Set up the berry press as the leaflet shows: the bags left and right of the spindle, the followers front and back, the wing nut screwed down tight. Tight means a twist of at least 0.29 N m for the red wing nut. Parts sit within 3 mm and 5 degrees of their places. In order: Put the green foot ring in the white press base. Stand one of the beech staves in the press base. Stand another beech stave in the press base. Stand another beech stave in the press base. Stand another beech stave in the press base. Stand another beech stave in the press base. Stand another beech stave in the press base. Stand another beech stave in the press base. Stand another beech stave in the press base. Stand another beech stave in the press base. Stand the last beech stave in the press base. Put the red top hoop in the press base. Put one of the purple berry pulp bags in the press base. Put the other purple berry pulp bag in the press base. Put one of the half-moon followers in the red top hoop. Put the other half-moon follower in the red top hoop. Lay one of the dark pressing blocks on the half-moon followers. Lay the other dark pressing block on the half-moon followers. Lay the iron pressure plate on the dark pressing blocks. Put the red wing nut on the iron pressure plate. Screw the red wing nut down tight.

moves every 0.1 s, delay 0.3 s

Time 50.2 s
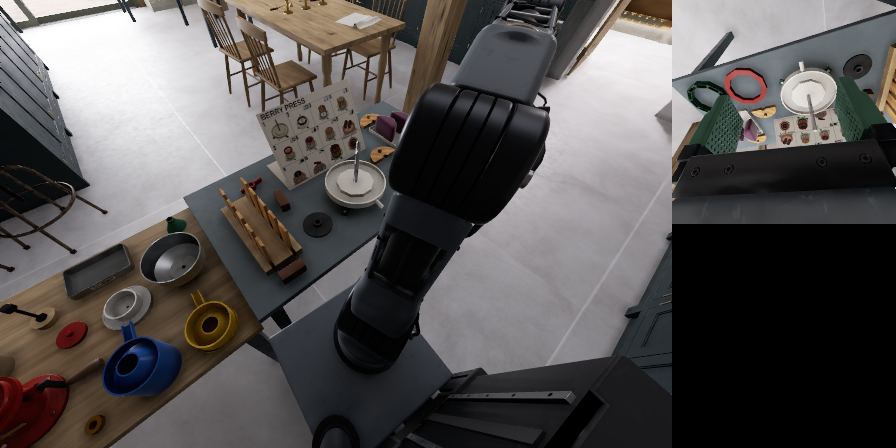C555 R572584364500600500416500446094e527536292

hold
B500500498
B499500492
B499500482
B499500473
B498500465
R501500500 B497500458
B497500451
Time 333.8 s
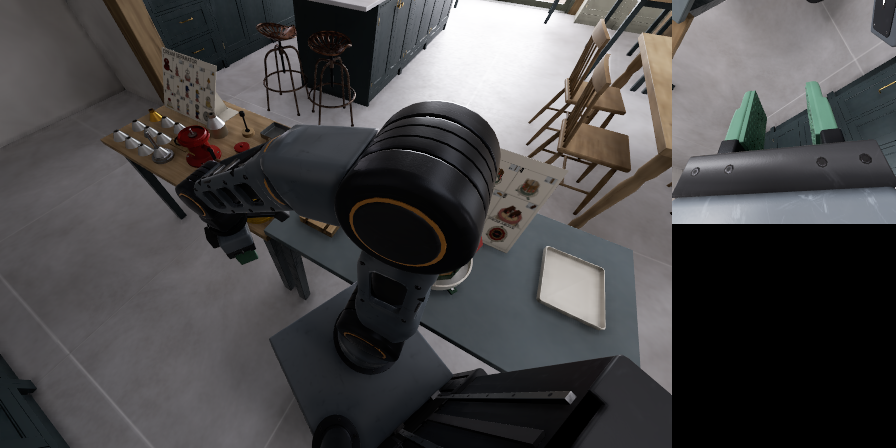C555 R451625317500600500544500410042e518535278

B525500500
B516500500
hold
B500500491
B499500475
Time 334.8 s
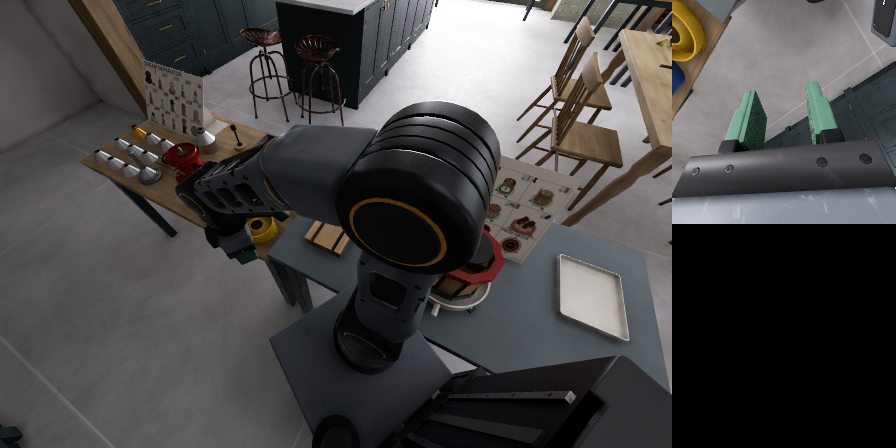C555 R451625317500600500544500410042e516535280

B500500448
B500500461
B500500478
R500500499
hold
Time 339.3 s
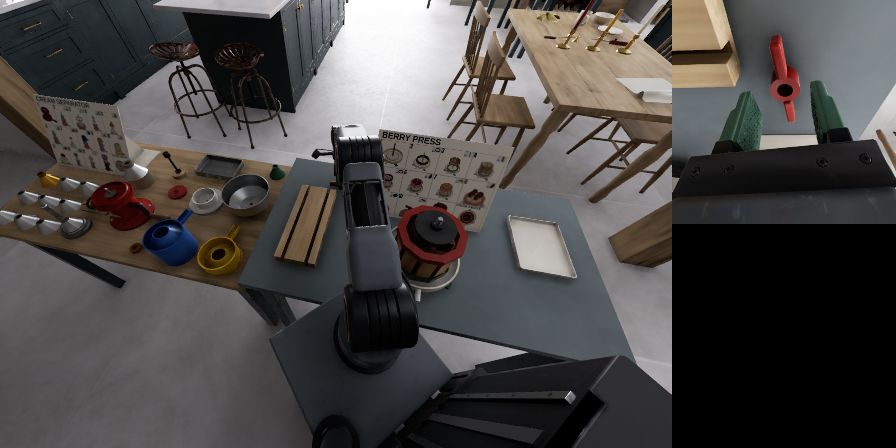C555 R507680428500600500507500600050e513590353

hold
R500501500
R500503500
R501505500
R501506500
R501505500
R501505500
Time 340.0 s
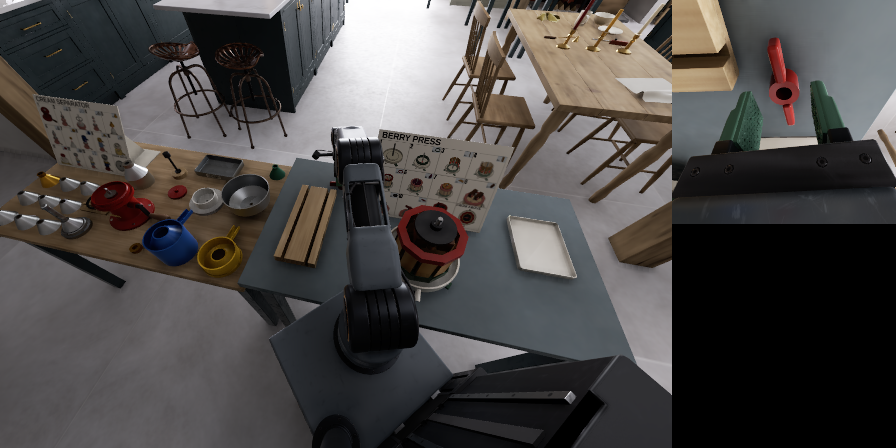C555 R507681428500600500507500600050e513592354

R501505500
R500506500
R499506500
R499506500
R500505500
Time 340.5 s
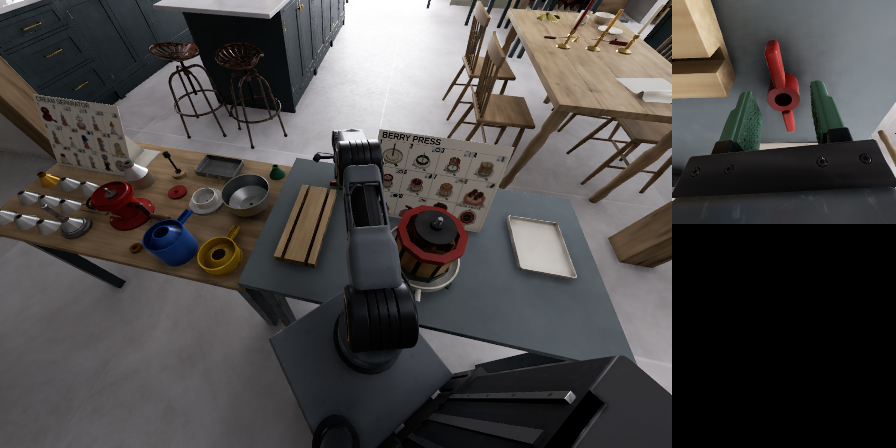C555 R507684428500600500507500600050e513594354

R500505500
R500505500
R500506500
R500505500
hold
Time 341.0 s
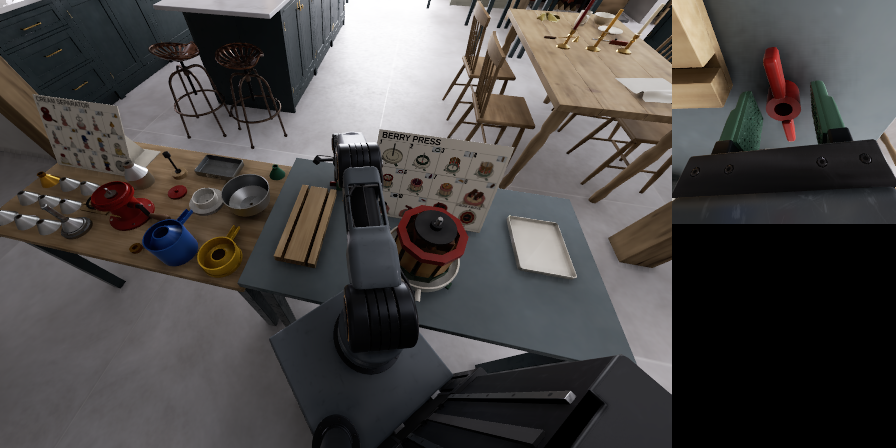C555 R507687428500600500507500600050e513596355

hold
R500499500501500500460
R500500500501500500460
R500500499500500500460
hold
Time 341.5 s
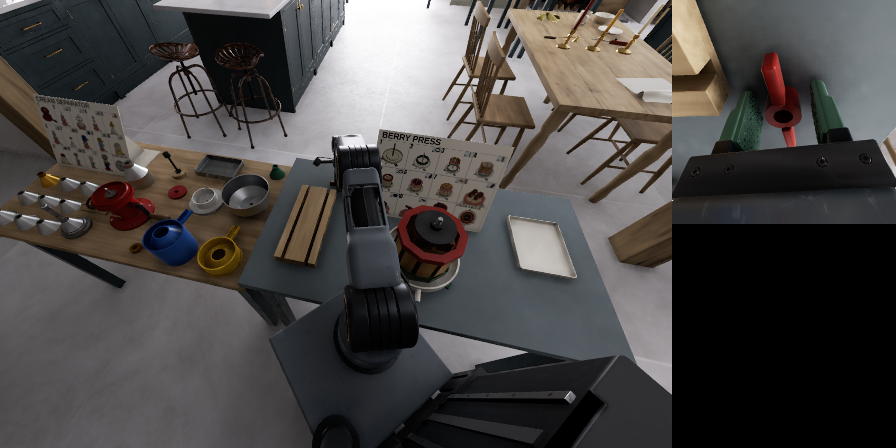C555 R507689428500600500507500600050e513597355

R500500500500500500460
R500500500500500500461
hold
hold
hold
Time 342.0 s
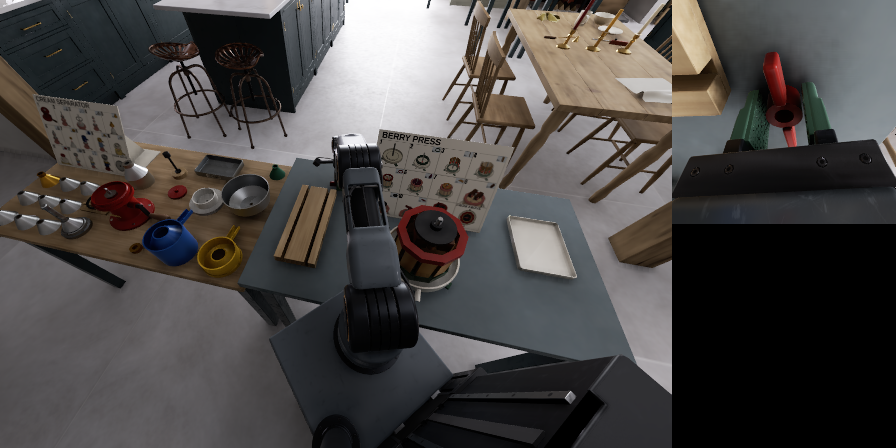C555 R507689428500600500507500600030e513597355

hold
R500490500
R501480498
R502469494500498500500
R504463489500497500500
R509459480500496500500
R513461471499494500500
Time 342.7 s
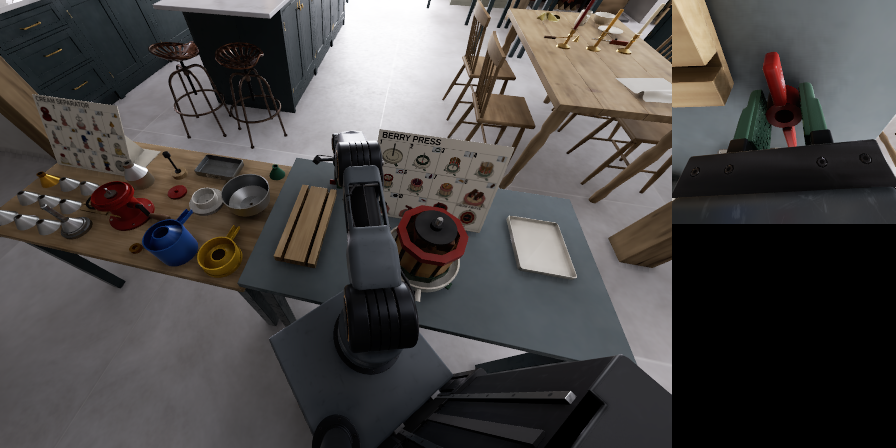C555 R507685428500600500507500600030e513593354

R515464465499492500500
R516468462499491500500
R518470461500491500500
R519472460500490500500
R521474459499490500500
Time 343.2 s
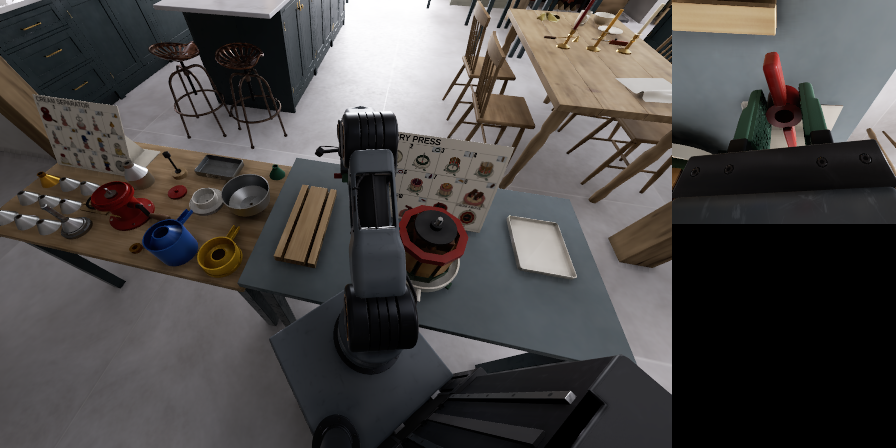C555 R513665415500600500497500600030e516570344

R522476459499490500500
R523477460499490500500
R524477460499490499500
R526477461499490499500
R529476462500489500500
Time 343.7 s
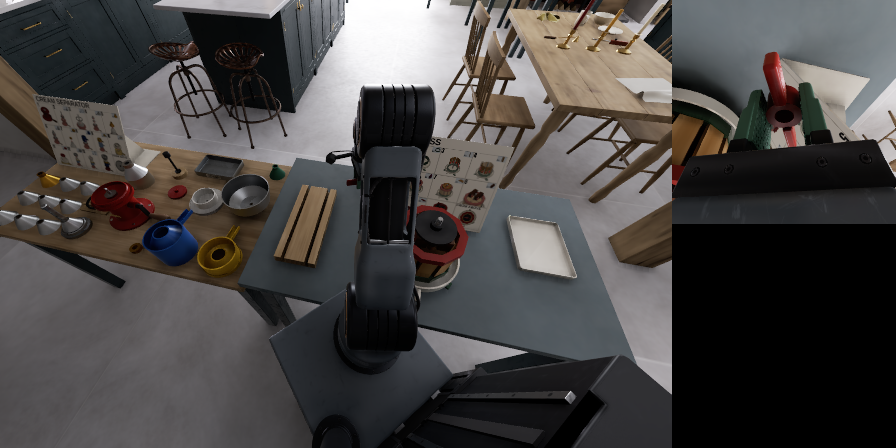C555 R523651393499600501479499598030e521550325

R530477463500490500500
R531477464499490500500
R531478465499490499500
R532477466500490499500
R533477466500490500500
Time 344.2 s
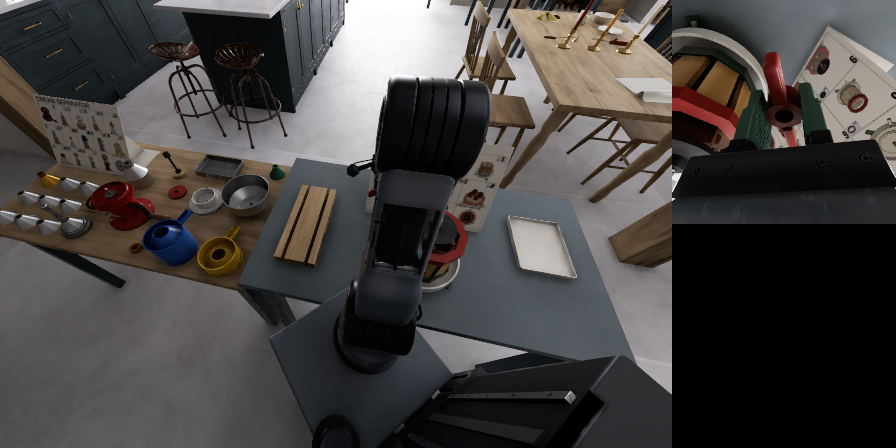C555 R538638372500600501461499592030e524539304

R534478467499490500500
R533482469499490499500
R530487471499491499500
R524495477499493499500
R518502484500495500500
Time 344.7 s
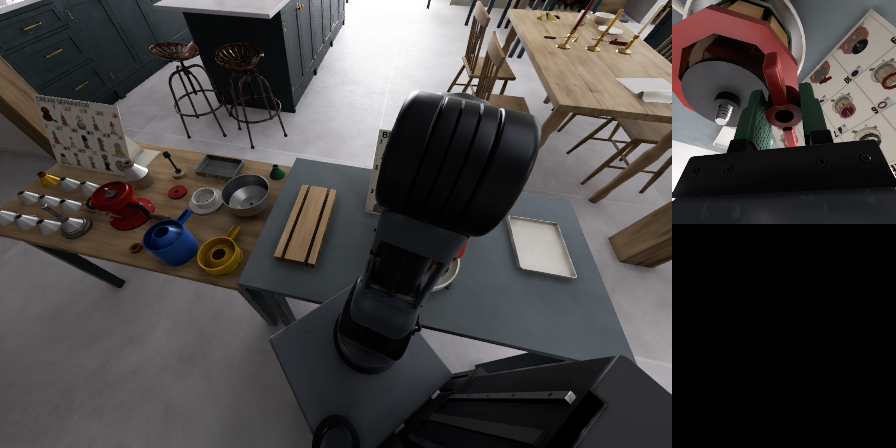C555 R555626353499600501444499583030e523535286

R511505491500496500500
R506504495
R503502498
hold
hold
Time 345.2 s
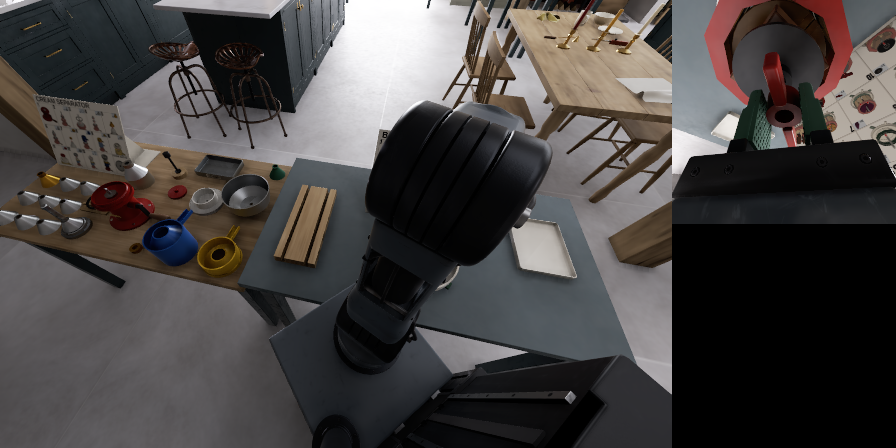C555 R566624342499600500435499576030e522535282

hold
R500500500
R500502500
R501504499
R501505499
R500505500
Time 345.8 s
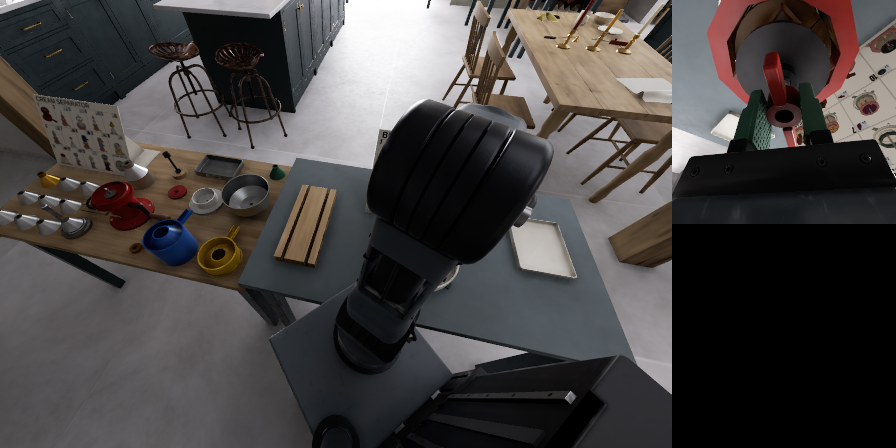C555 R567625342500600500434500575030e522535282

R500504500
R500499500
hold
hold
hold
hold
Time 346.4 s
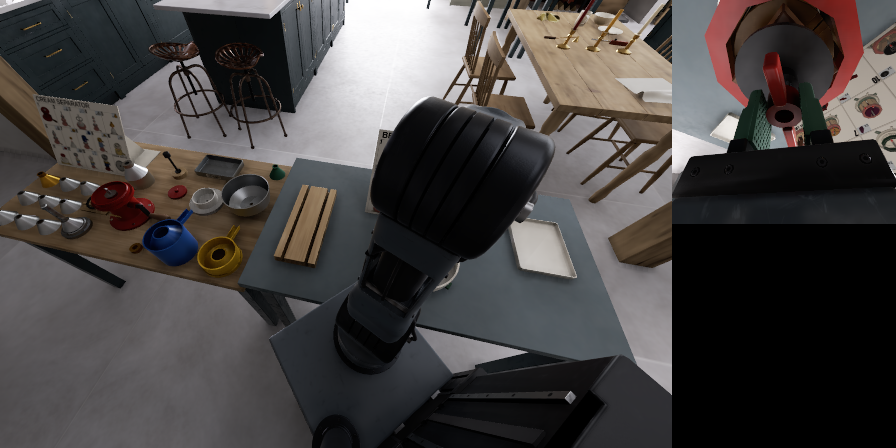C555 R568627341500600500434500575030e523535283

hold
R500499500500501500500
R500499500500511500500
R500499500500523500500
R500499501500534500500
R500499501500542500500
R500499501500545500500
R500499501500545500500
R500499501500546500500
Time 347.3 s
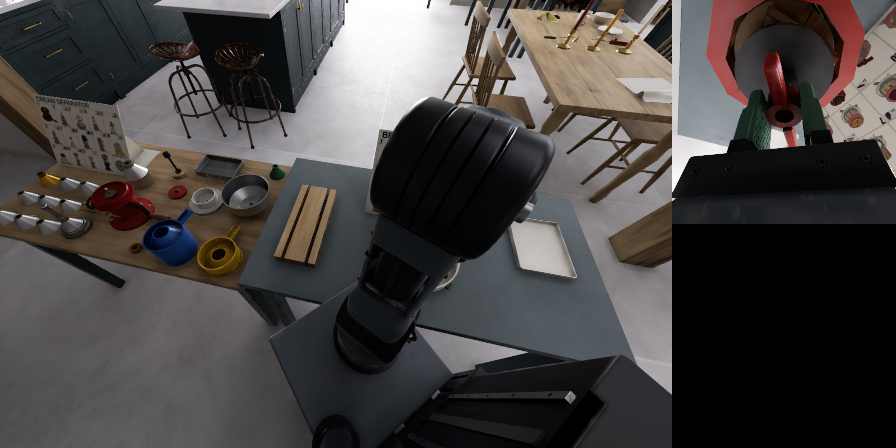C555 R567628342500600500461500592030e523535283

R500499501500546500500
R500499501500545500500
R500499501500545500500
R500499501500545500500
R501499501500545500500
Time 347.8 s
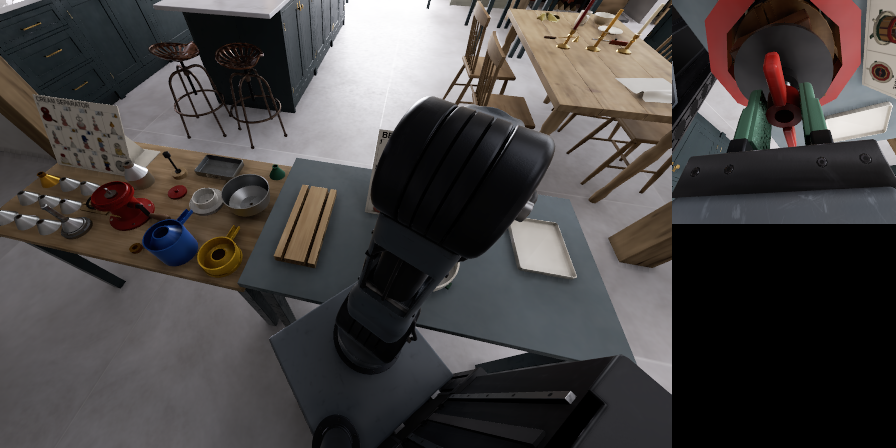C555 R567628342500600500545500589030e523535284

R501499501500546500500
R501499500500544500500
R501499500500538500500
R501499500500529500500
R500499500500516500500
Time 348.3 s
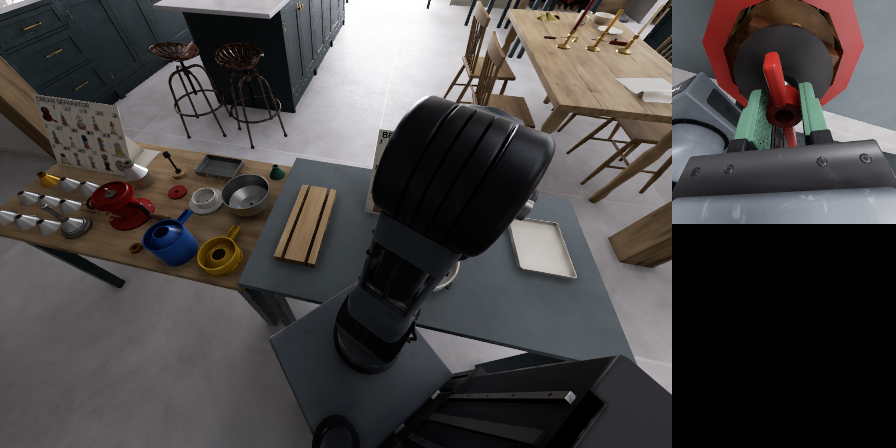C555 R568628342500600500597500523030e523535284

hold
hold
R500499500500500500514
R500498500
R500493500
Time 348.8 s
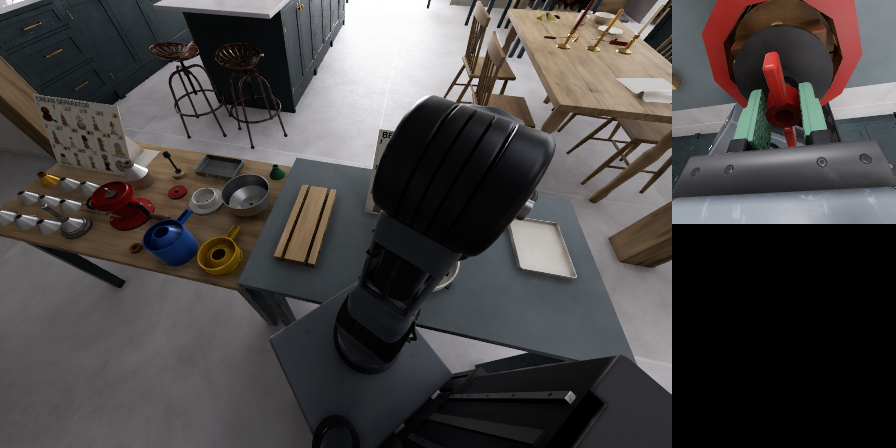C555 R568628342500600500598500480030e523535284

R500487500
R500482500
R499485500500500501460
R494491501500500501460
R488495501500500500460
R482499502500500500460
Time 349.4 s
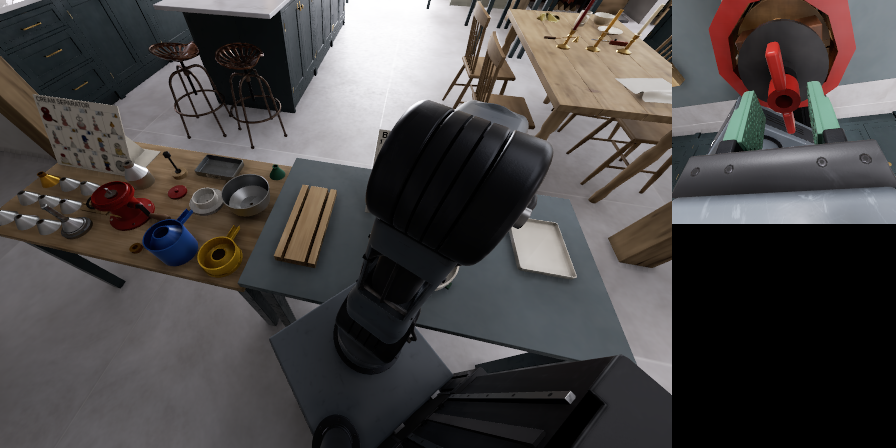C555 R568622342500600500598500480044e522535282

R481500504500500500460
R484502504
R487505503
R494509504
R499512506
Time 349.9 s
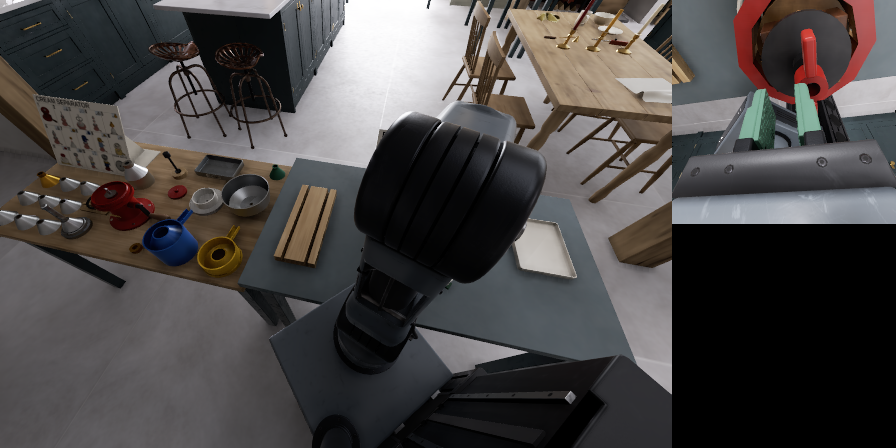C555 R560620344500600500598500480019e519535279

R503512508
R506509511500499500500
R510505513500493500500
R514502513500488500500
R521500510500485500500
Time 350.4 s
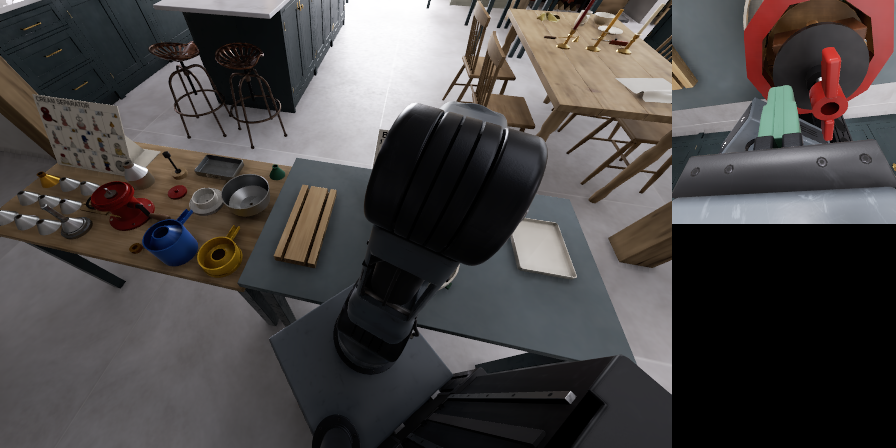C555 R558626347500600500598500480000e521535282

R527500506500484500500
R529501498500485500500
R529501490500485500500
R523500481500485500500
R516500474501485499500
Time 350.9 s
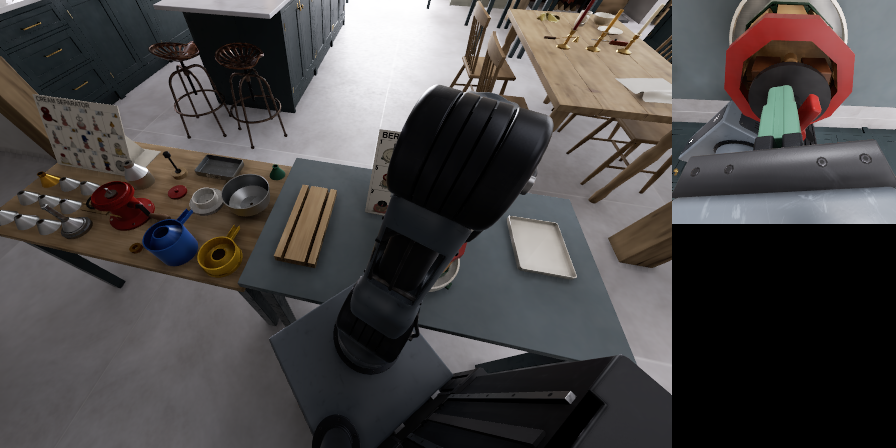C555 R569627352500600500600500504000e527536290

R506500470500485499500
R496500470500485500500
R486500474500484500500
R479501479499484500500
R473501487499485500500
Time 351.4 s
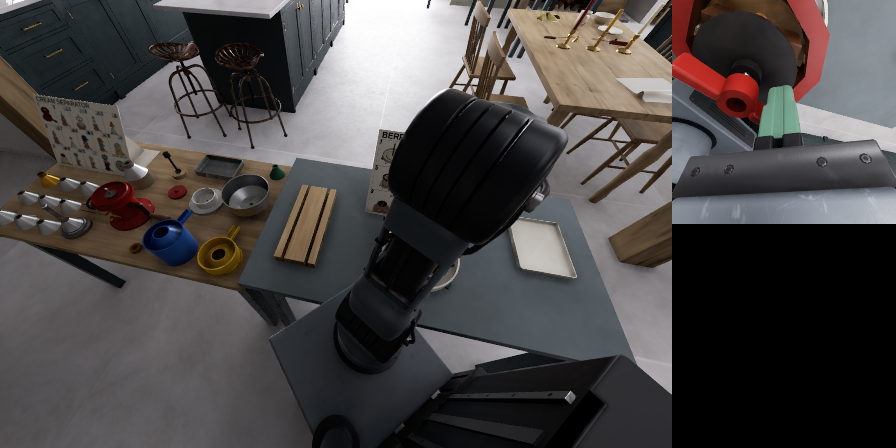C555 R577627339500600500595500532000e527536287

R470501495500485500500
R471501506500485500500
R475501515500485500500
R481501522500485500500
R488500527500485501500
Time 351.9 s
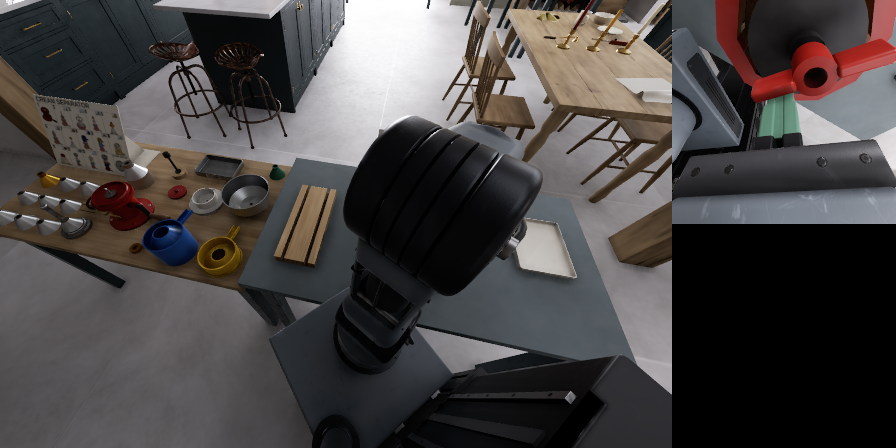C555 R565628332500600500581499559000e518535277

R498500530500485501500
R508500530500485500500
R517500525500485500500
R523500519501485500500
R528501510501485500500
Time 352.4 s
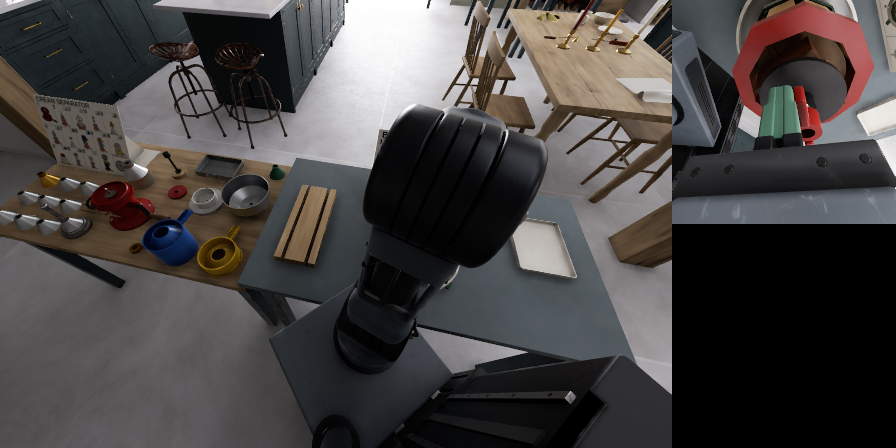C555 R558628345500600499560500580000e521535281

R530501500500485500500
R528501490500485500500
R524501481500485500500
R516500475500485500500
R508500471500484500500
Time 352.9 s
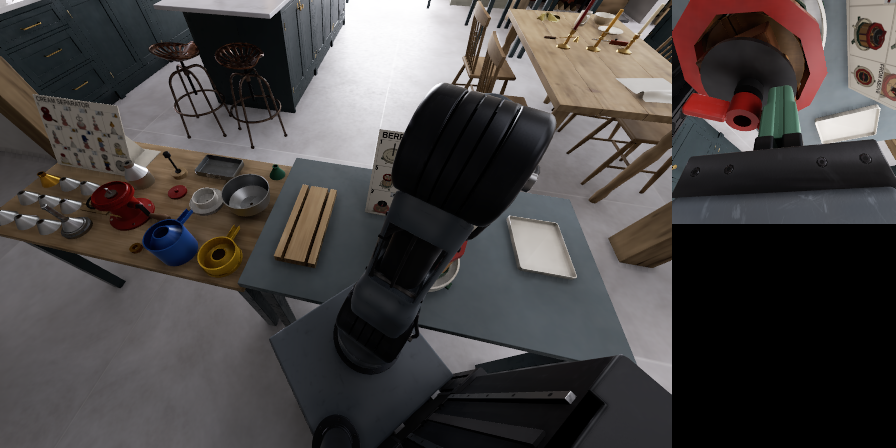C555 R572628351500600500535500594000e528536291

R498500471500484499500
R491500473500486499500
R491500484499492500500
R496500495
hold
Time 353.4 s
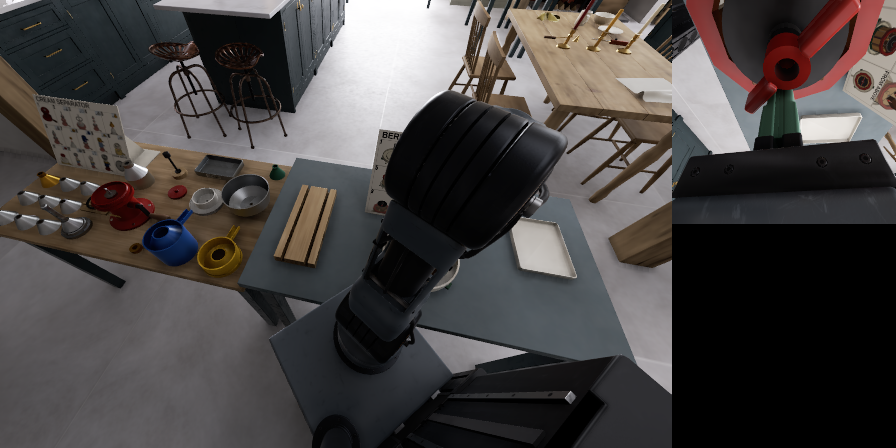C555 R577628337500600500506500600000e526536286

R500500500500500500500
hold
R498500499500499500500
R489500494500493500500
R478500490501487500500
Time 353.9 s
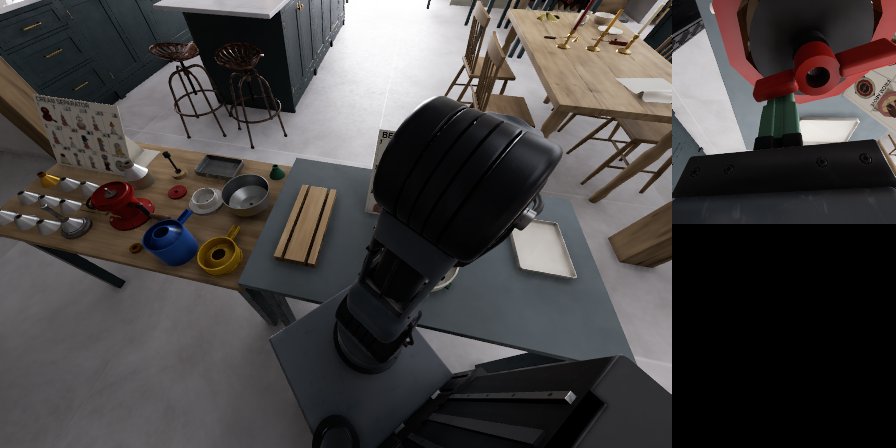C555 R575629334500600500501500600000e524535283

R470500494500485500500
R469500503500485500500
R474501514500485500500
R480501521500485501500
R488500527500485501500
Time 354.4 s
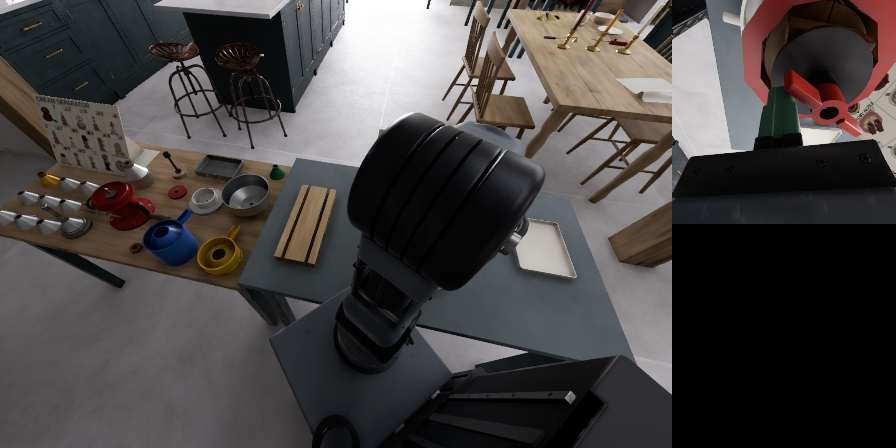C555 R565629332501600500483500598000e518535278

R496500529500485500500
R506501529500484500500
R515501526501484500500
R523501520501485500500
R528500511500485500500
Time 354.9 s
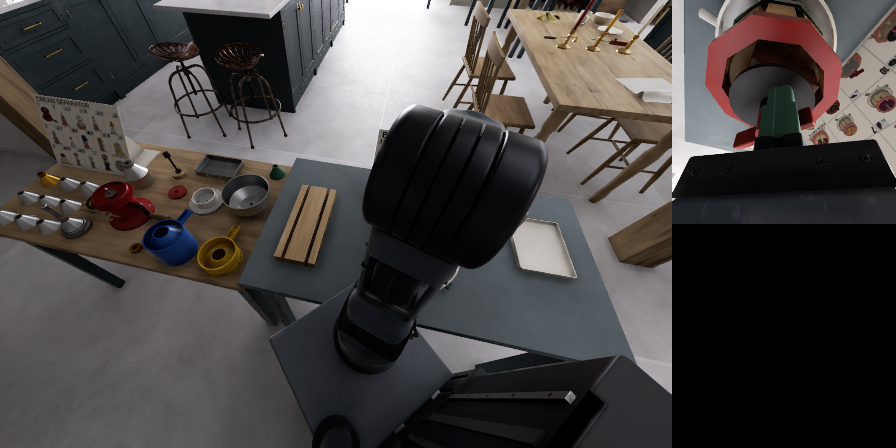C555 R558629345501600500455501589000e521535281

R530500501500485500500
R529500492500485500500
R524501483500485500500
R518501476501485499500
R508501472500485499500
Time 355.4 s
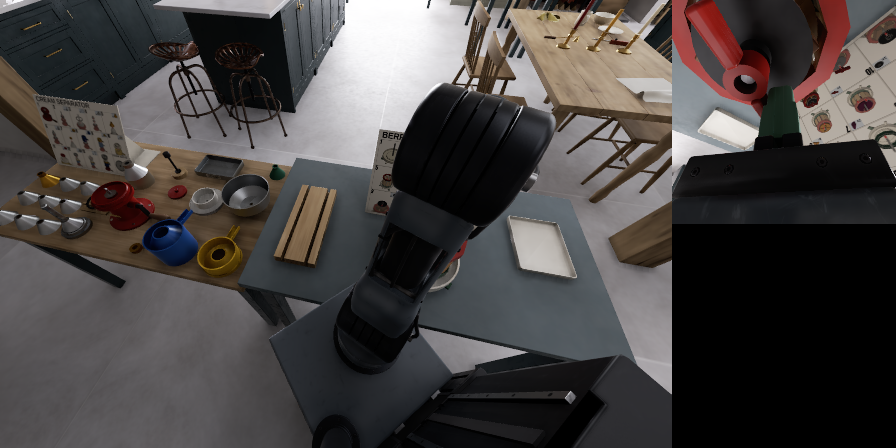C555 R572629351500600500431500572000e528537291

R499500471500485500500
R490500472500484500500
R482501475499484500500
R474501484499485500500
R471500493500485500500
